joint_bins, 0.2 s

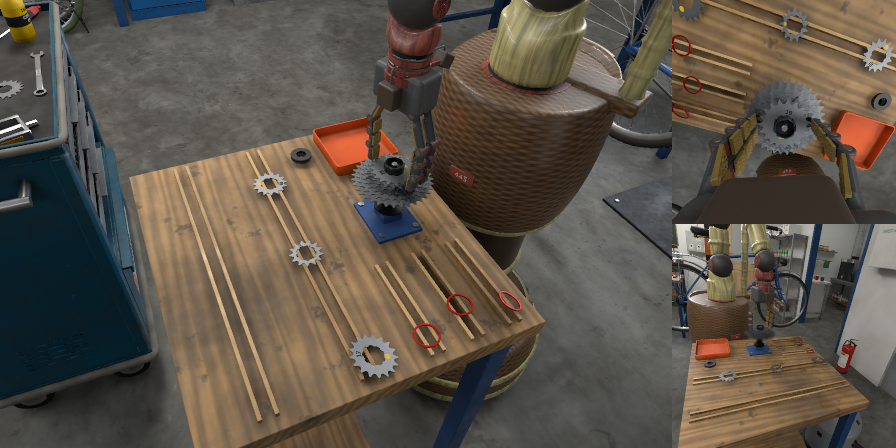R joints 1 -4 38 113 0 33 1, 440 -6 131, 0 0 -100, -3 -100 0, 89. Torso joints 255. Base. Camera 1000 391 668, -51 -48 -71, -71 71 3

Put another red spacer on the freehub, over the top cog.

127 125 125 129 128 134 127 171 128 128 128 128
